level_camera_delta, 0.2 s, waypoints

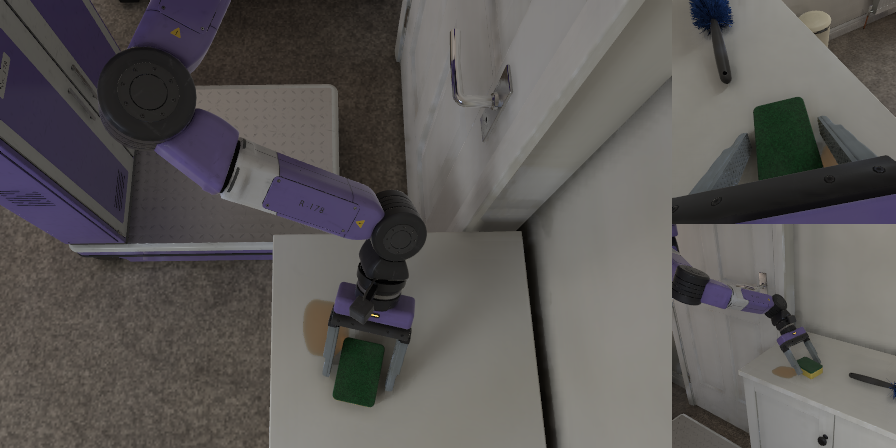R 33 919 51, -16 71 -69, -97 0 22, 86. Camera 941, 0 95 30, 100 0 0

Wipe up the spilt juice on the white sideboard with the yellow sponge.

R500500500500500500464
